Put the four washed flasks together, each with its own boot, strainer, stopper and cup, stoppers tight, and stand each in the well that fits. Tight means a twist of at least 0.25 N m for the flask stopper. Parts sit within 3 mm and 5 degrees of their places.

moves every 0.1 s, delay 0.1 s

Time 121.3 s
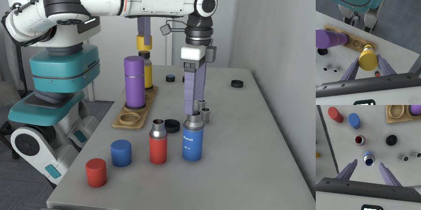C526 R524588421500600501540499591086e455516394 L485573550500600500464500593067e479526623

hold
R501506501 L499506500
R502515502 L498513500
R502526502 L499520500
R501535502500499500500 L500523500
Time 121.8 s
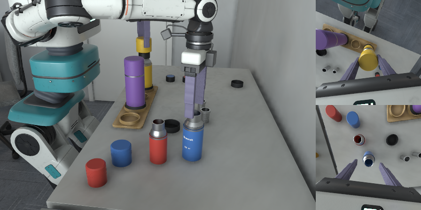C526 R525594422500600501540499591086e456518394 L484578550500600501464499593067e478528623

R501540502 L501521500
R501540502 L500517500
R501535501500500499500 L500513500
R501527500 L500510500
R500516500 L500507500
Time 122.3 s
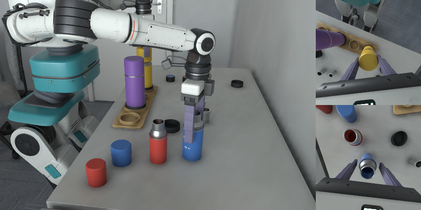C526 R525613423500600501540499592086e458527394 L484587550500600500464500593067e478532624

R500508500 L500506500
L499504500
L500503500
L500502500
L500502500
